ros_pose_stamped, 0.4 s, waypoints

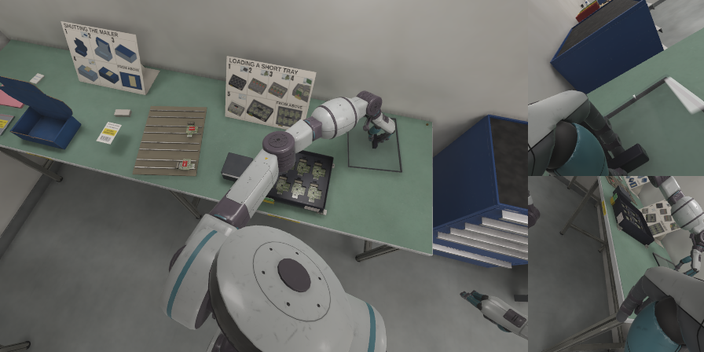R 372 -652 118, 21 -8 -98, 36 93 0, 43, tips 22 14 154, 21 101 155, 8 55 93. L 936 -166 56, 1 0 -100, -33 94 0, 12, tips 21 -40 153, 30 -72 155, 6 -73 154. Base. Camera 110 24 1112, 36 19 -91, 43 -90 -1
right_pose: {position: {x: 0.3725, y: -0.6517, z: 0.1178}, orientation: {x: 0.182, y: 0.977, z: -0.018, w: 0.109}}
right_gripper: {position: 0.0431}
right_thumb: {thumb_x: 0.0217, thumb_y: 0.0144, thumb_z: 0.1536}
right_index: {index_x: 0.0214, index_y: 0.1013, index_z: 0.1548}
right_middle: {middle_x: 0.0084, middle_y: 0.0545, middle_z: 0.0930}
left_pose: {position: {x: 0.9360, y: -0.1663, z: 0.0564}, orientation: {x: -0.169, y: 0.986, z: 0.000, w: 0.003}}
left_gripper: {position: 0.0124}
left_thumb: {thumb_x: 0.0214, thumb_y: -0.0399, thumb_z: 0.1526}
left_index: {index_x: 0.0298, index_y: -0.0722, index_z: 0.1545}
left_middle: {middle_x: 0.0061, middle_y: -0.0732, middle_z: 0.1542}
base: {forward: 0.0000, left: 0.0000, turn_left: 0.000}

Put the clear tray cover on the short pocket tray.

right_pose: {position: {x: 0.3724, y: -0.6505, z: 0.1190}, orientation: {x: 0.182, y: 0.977, z: -0.019, w: 0.109}}
right_gripper: {position: 0.0437}
right_thumb: {thumb_x: 0.0215, thumb_y: 0.0141, thumb_z: 0.1535}
right_index: {index_x: 0.0214, index_y: 0.1015, index_z: 0.1548}
right_middle: {middle_x: 0.0084, middle_y: 0.0545, middle_z: 0.0931}
left_pose: {position: {x: 0.9184, y: -0.1526, z: 0.1264}, orientation: {x: -0.269, y: 0.963, z: 0.001, w: 0.004}}
left_gripper: {position: 0.0000}
left_thumb: {thumb_x: 0.0235, thumb_y: -0.0626, thumb_z: 0.1450}
left_index: {index_x: 0.0295, index_y: -0.0566, index_z: 0.1487}
left_middle: {middle_x: 0.0066, middle_y: -0.0664, middle_z: 0.1515}
base: {forward: 0.0002, left: -0.0002, turn_left: 0.000}
